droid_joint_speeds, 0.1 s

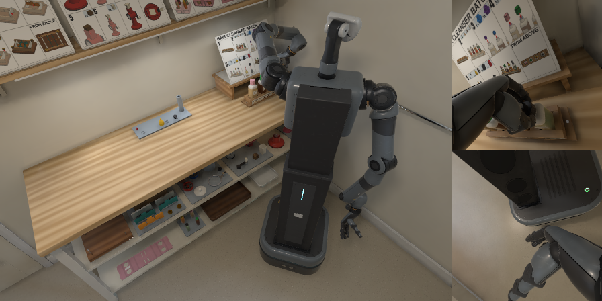R joints -23 21 -50 48 28 -42 -19, -120 -299 466, -80 -39 -47, 23 52 -82, 96, tips 17 -13 122, 29 106 123, 6 107 125, -18 107 121. L joints 102 49 -116 67 -93 80 -66, 651 269 1010, 0 0 -100, -21 -98 0, 23, tips 17 -26 123, 25 -66 124, 6 -66 124, -14 -42 56. Torso joints 703. Base. Camera -986 27 1896, 65 28 -70, 32 -94 -8

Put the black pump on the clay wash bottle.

[0.00, 0.00, 0.00, -0.01, 0.00, 0.01, 0.00, 0.00, 0.000, 0.000, 0.000, 0.000, 0.000, 0.000, 0.000, 0.000, 0.000, 0.000, 0.000, 0.000, 0.11, 0.70, -0.01, 0.88, -0.60, -1.14, -1.28, 0.91, 0.000, 0.000, 0.000, 0.000, 0.000, 0.000, 0.000, 0.000, 0.000, 0.000, 0.000, 0.000, 0.000, 0.000, 0.000, 0.00]
